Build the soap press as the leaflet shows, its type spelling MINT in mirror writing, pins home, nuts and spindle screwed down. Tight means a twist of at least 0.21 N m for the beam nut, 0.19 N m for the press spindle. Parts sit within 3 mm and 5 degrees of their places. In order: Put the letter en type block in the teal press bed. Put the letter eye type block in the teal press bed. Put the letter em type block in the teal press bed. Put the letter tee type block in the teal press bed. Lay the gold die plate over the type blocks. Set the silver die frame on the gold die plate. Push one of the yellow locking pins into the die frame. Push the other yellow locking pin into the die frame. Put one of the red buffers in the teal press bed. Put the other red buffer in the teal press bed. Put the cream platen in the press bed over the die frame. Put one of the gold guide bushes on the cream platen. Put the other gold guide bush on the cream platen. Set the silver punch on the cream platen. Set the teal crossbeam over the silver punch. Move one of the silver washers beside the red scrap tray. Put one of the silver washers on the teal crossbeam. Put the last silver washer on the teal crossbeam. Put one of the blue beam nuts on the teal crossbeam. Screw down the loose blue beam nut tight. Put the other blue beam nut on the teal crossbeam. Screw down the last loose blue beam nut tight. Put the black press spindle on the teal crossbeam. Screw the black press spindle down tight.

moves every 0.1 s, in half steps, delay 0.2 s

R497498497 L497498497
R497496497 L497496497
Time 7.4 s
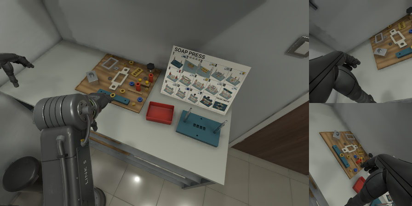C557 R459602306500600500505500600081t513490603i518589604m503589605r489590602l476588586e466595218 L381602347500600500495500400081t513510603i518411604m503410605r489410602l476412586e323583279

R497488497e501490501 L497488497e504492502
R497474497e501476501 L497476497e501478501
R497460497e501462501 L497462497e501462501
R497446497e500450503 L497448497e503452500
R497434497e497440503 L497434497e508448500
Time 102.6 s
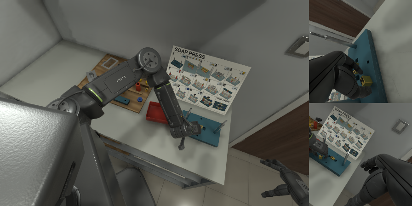C557 R593625261479596519532488594081t513490603i518589604m503590605r489590602l476588586e559609170 L555676322498594534400500492019t512483605i513439606m506464562r491466556l482467550e495590352

L497492508458502496500
L498494507466500496500
L498496504475500497500
L498496504484500498500
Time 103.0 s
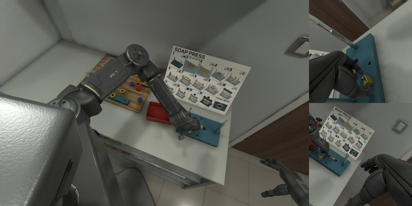C557 R593625261479596519532488594081t513490603i518589604m503590605r489590602l476588586e559609170 L555675323499600510400500493019t512483605i513439606m506464562r491466556l482467550e484593360

L497498503490500498500
hold
hold
hold
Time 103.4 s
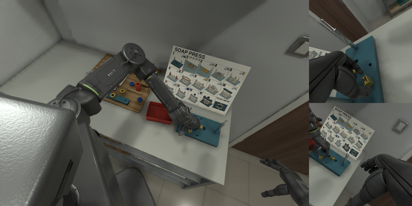C557 R593625261479596519532488594081t513490603i518589604m503590605r489590602l476588586e559609170 L555675323500600501400500493019t512483605i513439606m506464562r491466556l482467550e480594362

hold
L497506500500498500500
L497512500499496501500t500496500i500504500
L496514498t500494500i500506500
L496510498500496500500t500494500i500506500
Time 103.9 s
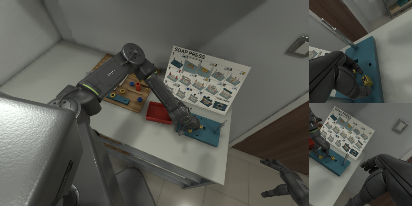C557 R593625261479596519532488594081t513490603i518589604m503590605r489590602l476588586e559609170 L555675323500600500400500492019t513483605i513439606m506464562r491466556l482467550e479594362

Lt500494500i500507500
L497502500t500495500i500507500
Lt500494500i501507500
Lt500496499i501505499
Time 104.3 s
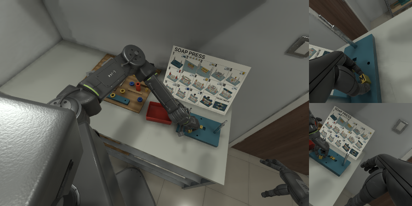C557 R593625261479596519532488594081t513490603i518589604m503590605r489590602l476588586e559609170 L555677323500600500400500490008t513476605i513447606m506464562r491466556l482467550e480596362

Lt501491497i502510496m500500499r500500498l500500499
Lt501485495i502515494m500500497l501500498
Lt502483494i503516494r500500497
Lm500500497l501500498
